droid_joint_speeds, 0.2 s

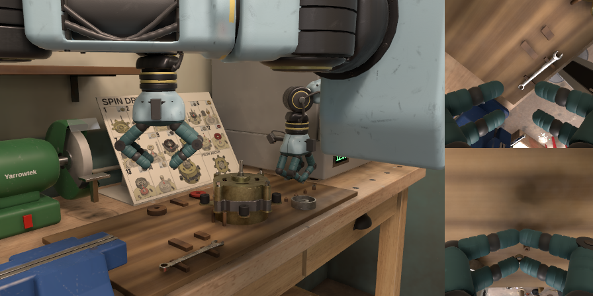R joints 90 70 -111 115 -99 71 -44, 407 -300 39, 0 -1 -100, 0 -100 1, 0, tips 19 -6 109, 19 7 109, -19 8 110, -19 -8 110. L joints 91 56 -89 127 -89 91 -64, 376 168 162, 0 0 -100, -71 -70 0, 29, tips 18 23 109, 19 -23 109, -19 -23 109, -19 23 109. Torso joints 766. Base. Camera -135 573 318, 67 -72 -18, -74 -68 0

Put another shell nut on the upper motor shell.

[0.06, -0.60, 0.22, -0.15, 0.21, 0.21, 0.40, 1.00, 0.000, 0.000, 0.000, 0.000, 0.000, 0.000, 0.000, 0.000, 0.000, 0.000, 0.000, 0.000, 0.00, 0.00, 0.00, -0.01, 0.00, 0.00, 0.00, 0.74, 0.000, 0.000, 0.000, 0.000, 0.000, 0.000, 0.000, 0.000, 0.000, 0.000, 0.000, 0.000, 0.000, 0.000, 0.000, 0.00]
